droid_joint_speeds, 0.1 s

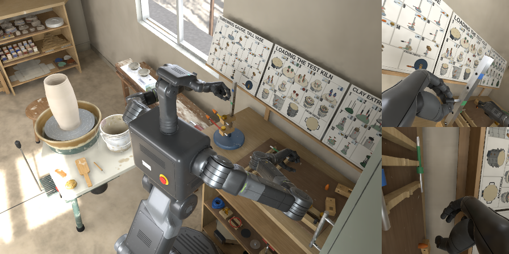R joints 52 50 -84 112 -17 -86 47, 507 -306 106, 40 -73 -55, 92 29 28, 36, tips 15 21 124, 23 72 126, 6 72 125, -10 40 66, -21 39 59. L joints 43 48 -40 86 132 -43 -6, 531 150 261, -14 -93 -33, -94 23 -26, 5, tips 16 -35 124, 24 -56 125, 6 -55 125, -10 -43 56, -22 -42 51. Torso joints 380. Base. Camera -604 -685 1315, 53 51 -67, 69 -72 0

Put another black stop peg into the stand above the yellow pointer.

[0.00, 0.00, 0.00, 0.00, 0.00, 0.00, 0.00, 0.63, 0.000, 0.000, 0.000, 0.000, 0.000, 0.000, 0.000, 0.000, 0.000, 0.000, 0.000, 0.000, 0.000, 0.000, 0.000, 0.00, 0.00, -0.02, 0.03, 0.00, 0.03, 0.01, 1.00, 0.000, 0.000, 0.000, 0.000, 0.000, 0.000, 0.000, 0.000, 0.000, 0.000, 0.000, 0.000, 0.000, 0.000, 0.000, 0.002, 0.000, 0.000, 0.00]
